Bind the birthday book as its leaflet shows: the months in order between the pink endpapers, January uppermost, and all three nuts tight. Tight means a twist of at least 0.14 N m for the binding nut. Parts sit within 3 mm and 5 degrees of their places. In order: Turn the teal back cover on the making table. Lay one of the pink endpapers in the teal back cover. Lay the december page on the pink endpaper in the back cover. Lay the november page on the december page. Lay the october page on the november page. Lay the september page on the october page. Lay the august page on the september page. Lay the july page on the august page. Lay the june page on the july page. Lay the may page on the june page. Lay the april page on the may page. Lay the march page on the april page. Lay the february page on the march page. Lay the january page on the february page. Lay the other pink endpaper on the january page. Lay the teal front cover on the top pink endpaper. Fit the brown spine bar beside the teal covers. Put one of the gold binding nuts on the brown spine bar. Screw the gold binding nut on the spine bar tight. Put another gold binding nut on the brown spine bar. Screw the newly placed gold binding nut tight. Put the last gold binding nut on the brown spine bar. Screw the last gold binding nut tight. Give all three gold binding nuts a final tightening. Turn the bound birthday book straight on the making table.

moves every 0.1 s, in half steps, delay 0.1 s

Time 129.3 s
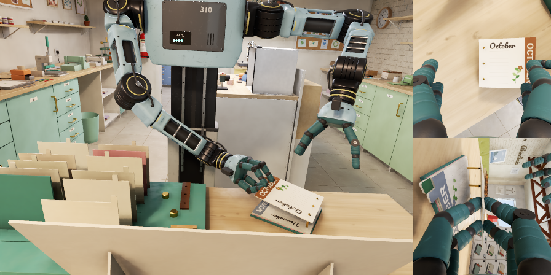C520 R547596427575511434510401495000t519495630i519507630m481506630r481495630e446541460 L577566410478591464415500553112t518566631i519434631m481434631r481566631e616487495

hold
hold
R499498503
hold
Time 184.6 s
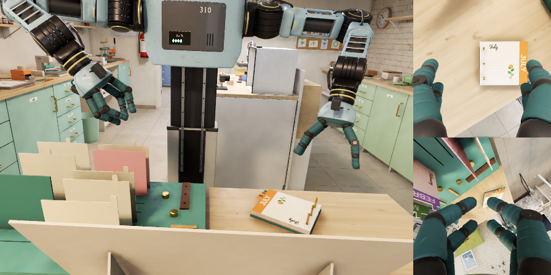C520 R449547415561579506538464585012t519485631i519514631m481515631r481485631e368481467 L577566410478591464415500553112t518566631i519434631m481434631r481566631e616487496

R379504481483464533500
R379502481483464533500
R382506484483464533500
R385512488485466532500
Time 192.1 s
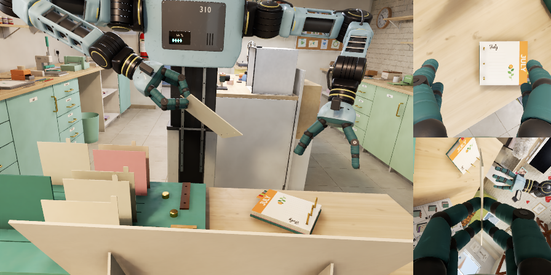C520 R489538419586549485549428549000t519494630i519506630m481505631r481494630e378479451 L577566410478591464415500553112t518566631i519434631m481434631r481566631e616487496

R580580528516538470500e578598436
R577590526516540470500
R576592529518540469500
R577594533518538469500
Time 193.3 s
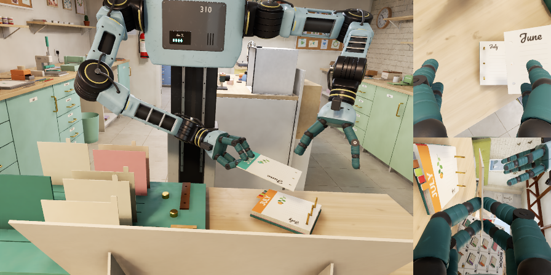C520 R533579429578513439515401499000t519494630i519506630m481505631r481494630e425534448 L577566410478591464415500553112t518566631i519434631m481434631r481566631e616487496

R555534475
R534536483
R516532491502502499500
R505526496
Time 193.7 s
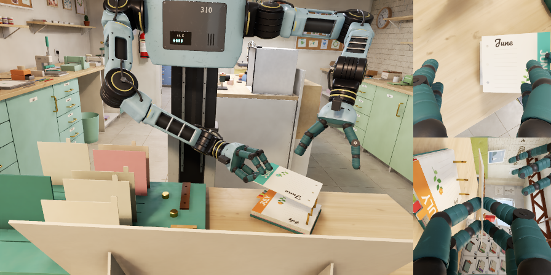C520 R544586425575511435510401495000t519494630i519506630m481505631r481494630e439538453 L577566410478591464415500553112t518566631i519434631m481434631r481566631e616487495

hold
R499506503
hold
hold
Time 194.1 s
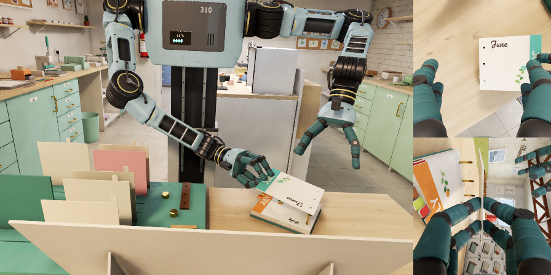C520 R545589424575511435510401495000t519494630i519506630m481505631r481494630e441539455 L577566410478591464415500553112t518566631i519434631m481434631r481566631e616487496

hold
R498504501
R498508501498502501500
R498510501
R496510501
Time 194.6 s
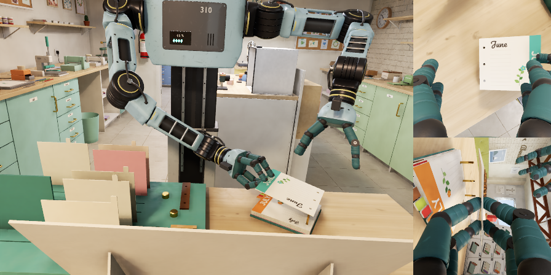C520 R545590424575511434510401495000t519494630i519506630m481505631r481494630e442539456 L577566410478591464415500553112t518566631i519434631m481434631r481566631e616487496

hold
hold
hold
hold
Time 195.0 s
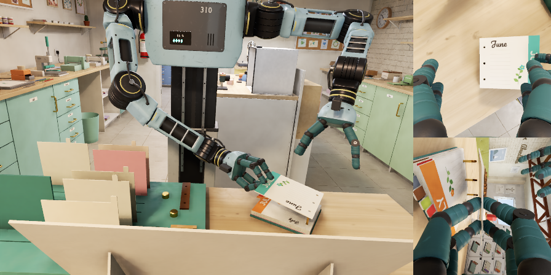C520 R545591424574511434510401495000t519494630i519506630m481505631r481494630e443540457 L577566410478591464415500553112t518566631i519434631m481434631r481566631e616487496

R501500502
R501502502
R501504502
R498506501
R498508501
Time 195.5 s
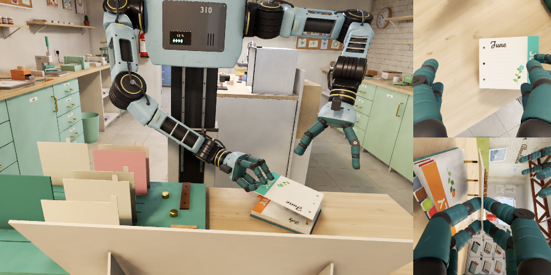C520 R545592424574511434510401495000t519494630i519506630m481505631r481494630e443540457 L577566410478591464415500553112t518566631i519434631m481434631r481566631e616487496

R496508501
R497510503t500518490i500469477
R497510503
R499512504
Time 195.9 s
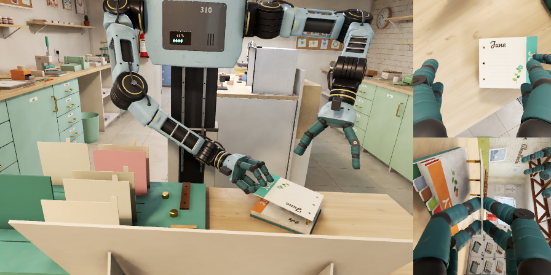C520 R545594424574511434510401495000t519494630i519506630m481505631r481494630e444540458 L577566410478591464415500553112t518566631i519434631m481434631r481566631e616487496

R499512503
hold
R499504503
hold
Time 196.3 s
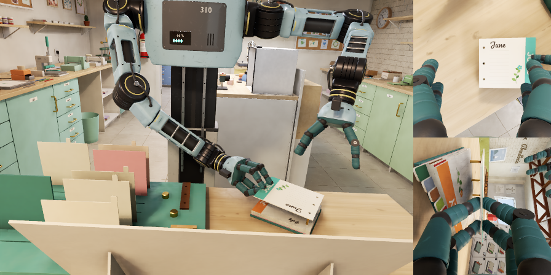C520 R545596424574511434510401495000t519494630i519505630m481505631r481494630e445541459 L577566410478591464415500553112t518566631i519434631m481434631r481566631e616487495

hold
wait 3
R497498503
hold
hold
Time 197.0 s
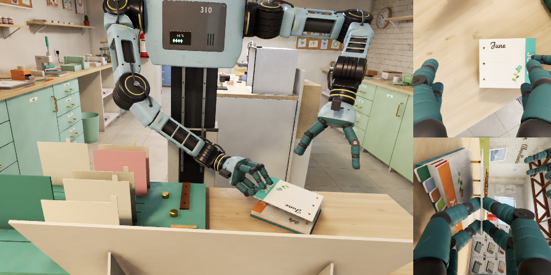C520 R545596425574511434510401495000t519494630i519505630m481505631r481494630e445541459 L577566410478591464415500553112t518566631i519434631m481434631r481566631e616487495

hold
Rt500514493i500476484m500474483r500525484
Rt500505498i500491496m500491496r500509496
Rt500499500i500501500m500501500r500499500
Rt500497500i500503500m500503500r500497500
Rt500495500i500505500m500505500r500495500
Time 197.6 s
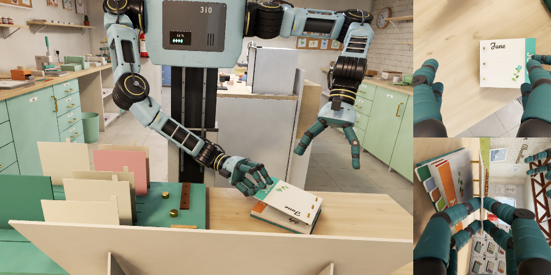C520 R545596425574511434510401495000t519493630i519506630m481506631r481493630e445541459 L577566410478591464415500553112t518566631i519434631m481434631r481566631e616487496

Rt500494500i500506500m500508499r500494500
Rt500495501m500506500
hold
R496500501
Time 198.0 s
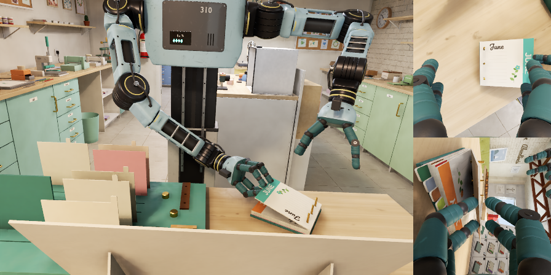C520 R545596425574511434510401495010t519487630i519513631m481513631r481487631e445541459 L577566410478591464415500553112t518566631i519434631m481434631r481566631e616487496

R493500504
R488498508
R483498512
R475498514i500501500
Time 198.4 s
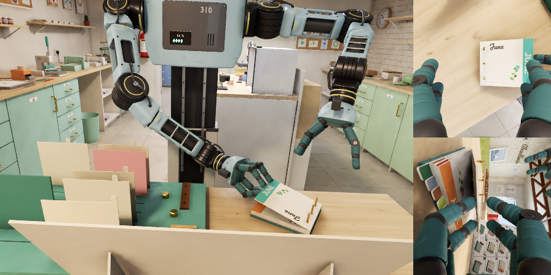C520 R544596425574511434510401495012t519486631i519514631m481514631r481486631e444541459 L577566410478591464415500553112t518566631i519434631m481434631r481566631e616487495

R468498518e474498491
R461494523
R450486526497496503500
R443480526495494506500
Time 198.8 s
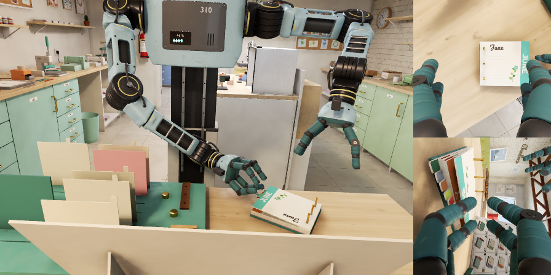C520 R540595427574511434510401495013t519486631i519515631m481514631r481485631e440541458 L577566410478591464415500553112t518566631i519434631m481434631r481566631e616487495

R455480518495494506500
hold
R491494505
hold
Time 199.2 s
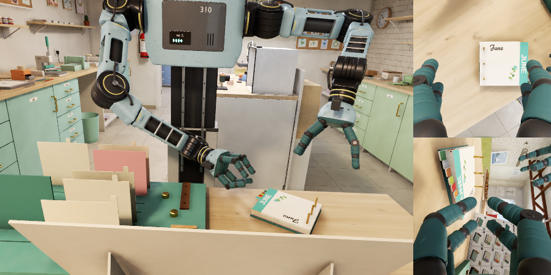C520 R533593431576513436514401497013t519486631i519515631m481514631r481485631e431540455 L577566410478591464415500553112t518566631i519434631m481434631r481566631e616487495

R499498503
hold
R487484500497494505500
R471458494493484513500
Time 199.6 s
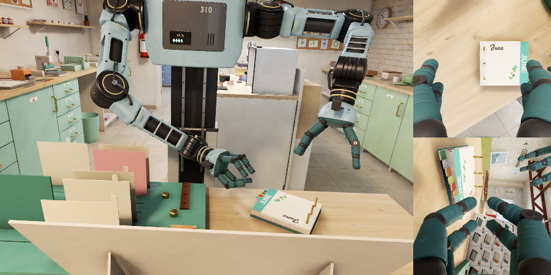C520 R533593431576512436514401497013t519486631i519515631m481514631r481485631e431539454 L577566410478591464415500553112t518566631i519434631m481434631r481566631e616487495

R453432491488474521500e425434435
R445416490485468526500
R441410491484466528500
R443408491482464529500
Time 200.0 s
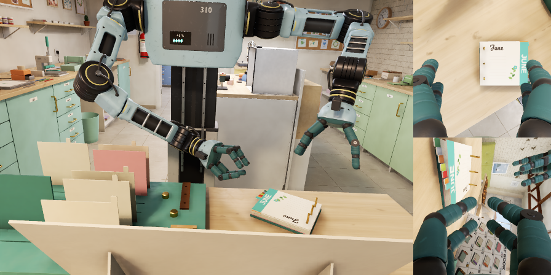C520 R527584430581517444523403504013t519486631i519515631m481514631r481485631e420531446 L577566410478591464415500553112t518566631i519434631m481434631r481566631e616487495

R443408493482464529500e413392462
R445408490482464529500
R443408491484464528500
R441410491484464528500
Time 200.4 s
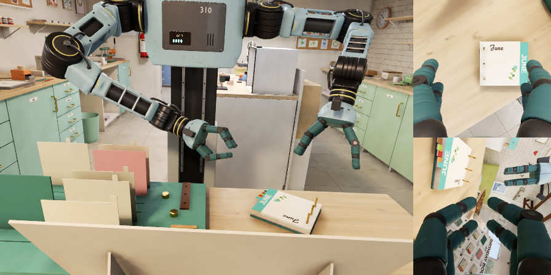C520 R517570428587527459537409519013t519486631i519515631m481514631r481485631e406513438 L577566410478591464415500553112t518566631i519434631m481434631r481566631e616487496

R436414495484464528500
R432422496484464528500
R425430496484464530500
R419440496484464530500
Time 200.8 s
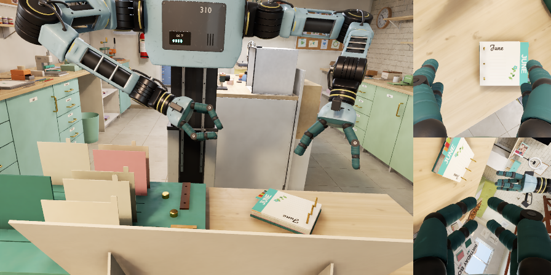C520 R507556427589538473546419536013t519486631i519515631m481514631r481485631e395492438 L577566410478591464415500553112t518566631i519434631m481434631r481566631e616487496

R413452498482464531500
R406464500482464531500
R396476503484464530500e426470578
R390486503484464530500e422500587
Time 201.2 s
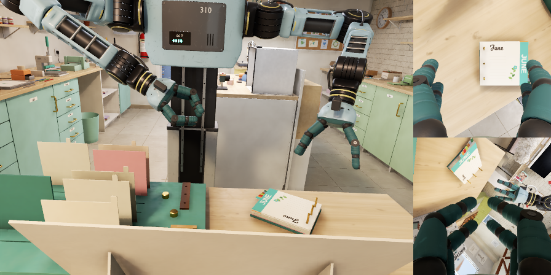C520 R493548426585551487550432553013t519486631i519515631m481514631r481485631e384477446 L577566410478591464415500553112t518566631i519434631m481434631r481566631e616487496

R384492503484464530500e423526595
R380498504482466531500e434540596
R377500503483466533500e443542593
R376502505483466533500
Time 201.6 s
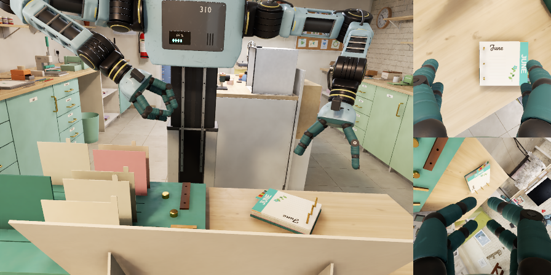C520 R475546427577563497547445569013t519486631i519515631m481514631r481485631e371479461 L577566410478591464415500553112t518566631i519434631m481434631r481566631e616487496

R376502505485464532500
R377502507485464532500
R376502505485464532500
R376502505485464532500
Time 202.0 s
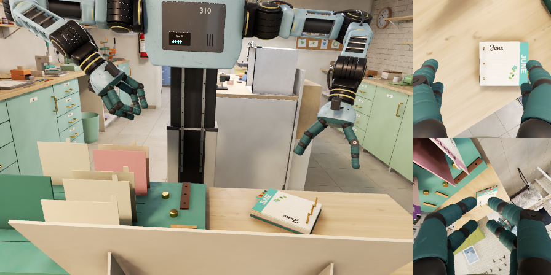C520 R457547427567574503542459581013t519486631i519515631m481514631r481485631e365483475 L577566410478591464415500553112t518566631i519434631m481434631r481566631e616488496

R376502505485466532500
R380504506485466532500
R382508505485464534500
R384512505485464534500
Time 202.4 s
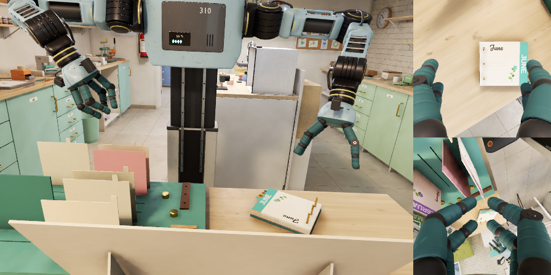C520 R434547428550586507529475592013t519486631i519515631m481514631r481485631e362486484 L577566410478591464415500553112t518566631i519434631m481434631r481566631e616488496

R390522505485466532500
R403536503486468529500
R419548502487470527500
R437554501489474524500
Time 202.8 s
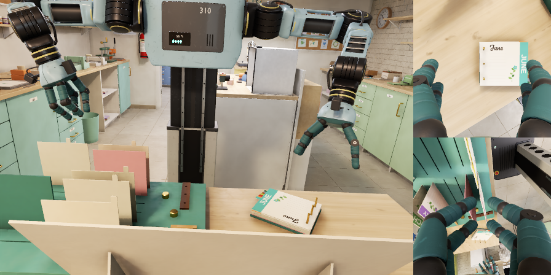C520 R416550428533594507514488598013t519486631i519515631m481514631r481485631e361488491 L577566410478591464415500553112t518566631i519434631m481434631r481566631e616488496

R452552500490478522500
R463546503491482518500
R474534504493488513500
hold
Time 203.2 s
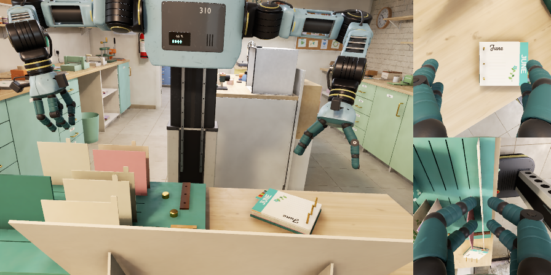C520 R406559428521598505501494600013t519486631i519515631m481514631r481485631e361488491 L577566410478591464415500553112t518566631i519434631m481434631r481566631e616488496

R494508502497498505500
R499502503
hold
hold
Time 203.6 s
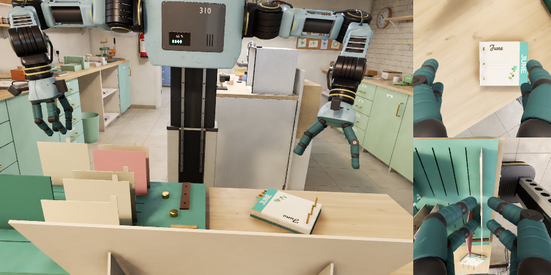C520 R404562428517598504498496600013t519486631i519515631m481514631r481485631e361489492 L577566410478591464415500553112t518566631i519434631m481434631r481566631e616488496

hold
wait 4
R501504502
R503512501
R503520503
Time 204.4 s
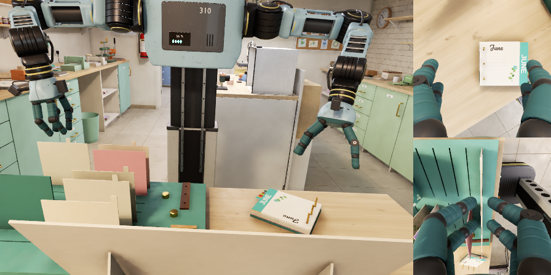C520 R404562428517598504498496600013t519486631i519515631m481514631r481485631e361489492 L577566410478591464415500553112t518566631i519434631m481434631r481566631e616488496

R501526504
R501530504
R501532504
R501532502
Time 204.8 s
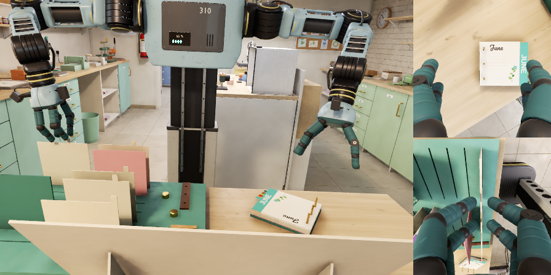C520 R405567428517598504498496600013t519486631i519515631m481514631r481485631e361489490 L577566410478591464415500553112t518566631i519434631m481434631r481566631e616488496

R499530503
R499526503
R499518503
hold
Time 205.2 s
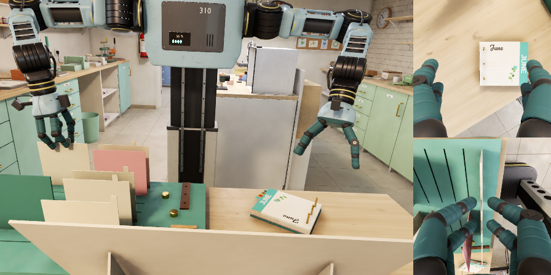C520 R405572428517598504498496600013t519486631i519515631m481514631r481485631e362489488 L577566410478591464415500553112t518566631i519434631m481434631r481566631e616488496

R501504502
hold
R501500502
hold
hold
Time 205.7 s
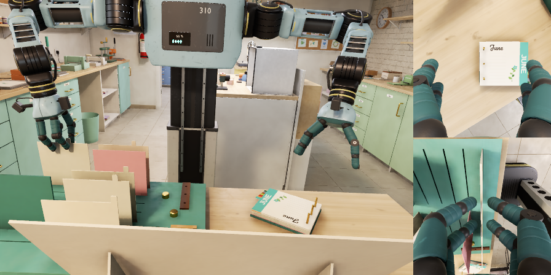C520 R405572428517598504498496600013t519486631i519515631m481514631r481485631e362489488 L577566410478591464415500553112t518566631i519434631m481434631r481566631e616488496

Rt500505500i500496500m500495500r500504500
hold
Rt500505500i500496500m500495500
Rt500505500i500496500m500495500r500504500
Rt500505500i500496500m500495500r500504500
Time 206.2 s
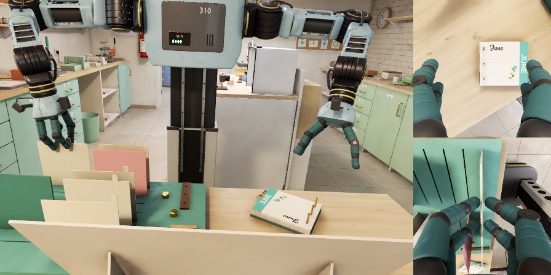C520 R405572428517598504498496600004t519491631i519511631m481509631r481489631e362489488 L577566410478591464415500553112t518566631i519434631m481434631r481566631e616488496

Rt500504500i500496500m500495500r500504500
Rt500500499i500496501m500500499r500504501
Rt500500499i500501500m500500499r500502500
Rt500511495i500488494m500485493r500512494
Rt500519490i500475484m500472484r500524485
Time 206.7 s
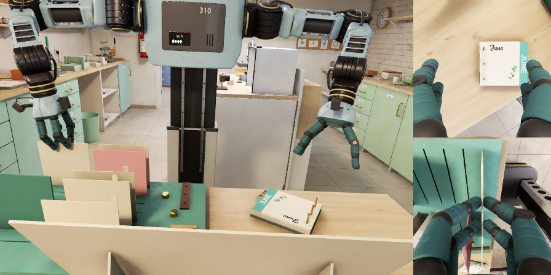C520 R405572428517598504498496600000t519492631i519508632m481509631r481492632e362489488 L577566410478591464415500553112t518566631i519434631m481434631r481566631e616488496

Rt500524486i500467476m500465476r500532477
Rr500530478
R499494503
R499476503500500500500
R498452501
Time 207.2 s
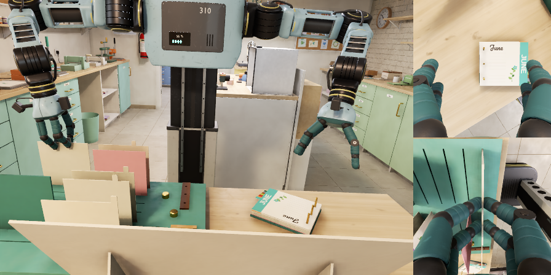C520 R405572428517598504498496600000t519495630i519507630m481506631r481495630e362489488 L577566410478591464415500553112t518566631i519434631m481434631r481566631e616488496

R500426500
R500404500
R500384500
R501368497
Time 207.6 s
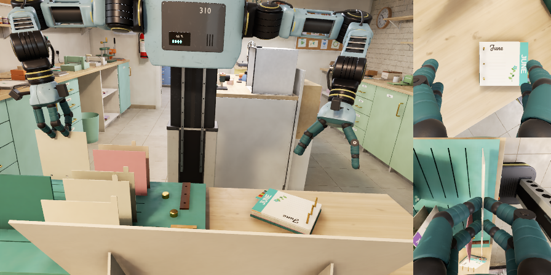C520 R404562428517598504498497600000t519495630i519507630m481506631r481494630e361488492 L577566410478591464415500553112t518566631i519434631m481434631r481566631e616488496

R501360497
R504358499
R514358498503504495500
R529368497506508492500
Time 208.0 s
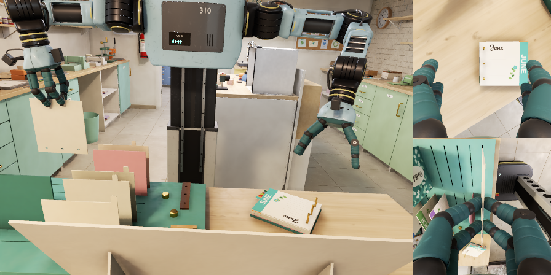C520 R405540427517598503498497600000t519495630i519507630m481506631r481494630e361487494 L577566410478591464415500553112t518566631i519434631m481434631r481566631e616488496

R556404493512518484500
R581446491516526476500
R600478490518532469500
R606490490519536467500
